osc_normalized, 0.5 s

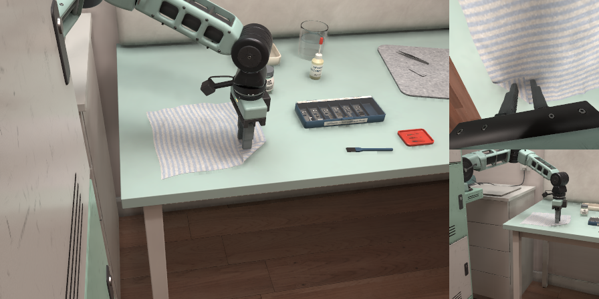R 497 -556 771, 1 0 -100, 100 6 1, 26. Camera -301 -334 1407, 76 -17 -63, -19 -98 3

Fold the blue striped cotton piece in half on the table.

[-0.004, 0.004, -0.053, 0.002, -0.006, -0.001, 0.53]
